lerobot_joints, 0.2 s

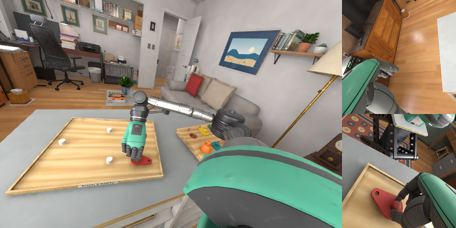R joints 81 77 -68 108 121 -98 -100, 399 -297 37, 1 0 -100, -67 74 0, 6, tips 15 31 124, 16 59 125, 7 44 70, -10 40 62, -21 40 56. L joints 126 55 -53 109 89 -115 51, 447 220 385, 0 0 -100, -100 0 0, 96, tips 15 12 123, 21 -106 124, 4 -106 125, -13 -107 122, -28 -104 102. Torso joints 151. Base. Head -55 20. Camera 178 -77 415, 43 -77 -47, -79 -57 21
{"right_j1.pos": 81.2, "right_j2.pos": 77.3, "right_j3.pos": -67.5, "right_j4.pos": 107.7, "right_j5.pos": 121.1, "right_j6.pos": -98.1, "right_j7.pos": -100.3, "right_grip.pos": 6, "right_thumb_x.pos": 14.9, "right_thumb_y.pos": 31.1, "right_thumb_z.pos": 123.9, "right_index_x.pos": 15.6, "right_index_y.pos": 59.5, "right_index_z.pos": 125.0, "right_middle_x.pos": 6.5, "right_middle_y.pos": 43.7, "right_middle_z.pos": 69.8, "right_ring_x.pos": -9.7, "right_ring_y.pos": 40.1, "right_ring_z.pos": 61.9, "right_little_x.pos": -20.8, "right_little_y.pos": 39.6, "right_little_z.pos": 56.3, "left_j1.pos": 126.2, "left_j2.pos": 54.8, "left_j3.pos": -53.2, "left_j4.pos": 108.9, "left_j5.pos": 88.9, "left_j6.pos": -115.5, "left_j7.pos": 50.9, "left_grip.pos": 100, "left_thumb_x.pos": 15.1, "left_thumb_y.pos": 12.0, "left_thumb_z.pos": 123.1, "left_index_x.pos": 21.1, "left_index_y.pos": -105.7, "left_index_z.pos": 124.2, "left_middle_x.pos": 4.0, "left_middle_y.pos": -106.2, "left_middle_z.pos": 125.3, "left_ring_x.pos": -12.5, "left_ring_y.pos": -106.9, "left_ring_z.pos": 121.5, "left_little_x.pos": -28.1, "left_little_y.pos": -104.4, "left_little_z.pos": 102.2, "t1.pos": 150.9, "forward.pos": 0.0, "left.pos": 0.0, "turn_left.pos": 0.0, "pan.pos": -55.2, "tilt.pos": 20.3}

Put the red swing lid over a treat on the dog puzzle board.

{"right_j1.pos": 82.6, "right_j2.pos": 78.2, "right_j3.pos": -65.7, "right_j4.pos": 106.5, "right_j5.pos": 123.0, "right_j6.pos": -99.2, "right_j7.pos": -97.1, "right_grip.pos": 0, "right_thumb_x.pos": 16.2, "right_thumb_y.pos": 40.7, "right_thumb_z.pos": 121.2, "right_index_x.pos": 17.0, "right_index_y.pos": 50.5, "right_index_z.pos": 122.1, "right_middle_x.pos": 6.5, "right_middle_y.pos": 43.6, "right_middle_z.pos": 67.3, "right_ring_x.pos": -9.7, "right_ring_y.pos": 40.0, "right_ring_z.pos": 59.5, "right_little_x.pos": -20.9, "right_little_y.pos": 39.6, "right_little_z.pos": 54.9, "left_j1.pos": 126.2, "left_j2.pos": 54.8, "left_j3.pos": -53.2, "left_j4.pos": 108.9, "left_j5.pos": 88.9, "left_j6.pos": -115.5, "left_j7.pos": 50.9, "left_grip.pos": 100, "left_thumb_x.pos": 15.1, "left_thumb_y.pos": 12.0, "left_thumb_z.pos": 123.1, "left_index_x.pos": 21.1, "left_index_y.pos": -105.7, "left_index_z.pos": 124.2, "left_middle_x.pos": 4.0, "left_middle_y.pos": -106.2, "left_middle_z.pos": 125.3, "left_ring_x.pos": -12.5, "left_ring_y.pos": -106.9, "left_ring_z.pos": 121.5, "left_little_x.pos": -28.1, "left_little_y.pos": -104.4, "left_little_z.pos": 102.2, "t1.pos": 151.0, "forward.pos": -0.1, "left.pos": 0.0, "turn_left.pos": 0.0, "pan.pos": -55.2, "tilt.pos": 20.3}
